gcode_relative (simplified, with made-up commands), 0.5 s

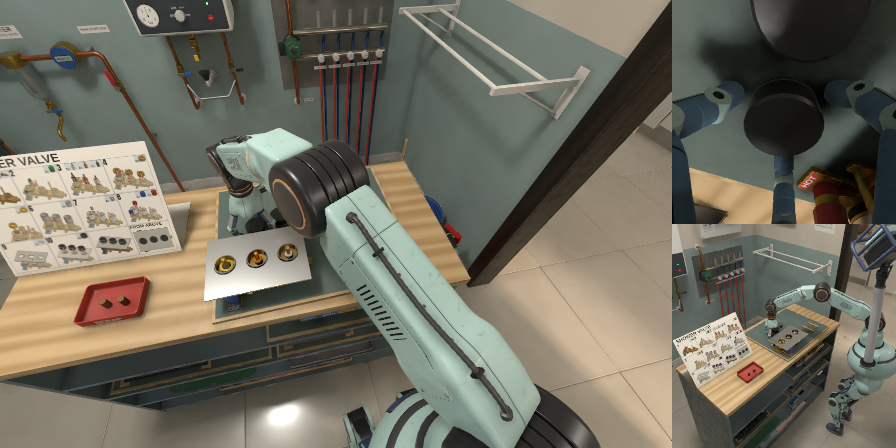R 587 266 28, -1 0 -100, -100 10 1, 69, tips 0 -42 147, 37 22 147, -37 21 147. Base. Head -17 52. Camera 44 188 669, 59 -18 -78, -30 -96 0

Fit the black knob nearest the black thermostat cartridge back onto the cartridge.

G91 G1 X0.0 Y0.0 Z0.0 A0.0 B0.0 C0.0 S49.6
M100 (thumb) 0.0 6.3 0.1
M100 (index) -6.6 -3.7 0.1
M100 (middle) 6.6 -3.7 0.1
